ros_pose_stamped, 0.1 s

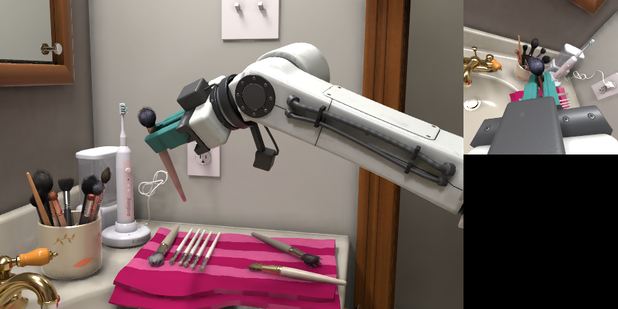R 646 490 234, 83 41 -38, 55 -62 55, 13. Camera -27 770 322, 85 -50 -15, -51 -86 0
pose: {position: {x: 0.6465, y: 0.4898, z: 0.2336}, orientation: {x: 0.709, y: 0.430, z: 0.556, w: 0.051}}
gripper: {position: 0.0129}

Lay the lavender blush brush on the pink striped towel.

pose: {position: {x: 0.6481, y: 0.4718, z: 0.2243}, orientation: {x: 0.695, y: 0.497, z: 0.515, w: 0.065}}
gripper: {position: 0.0098}
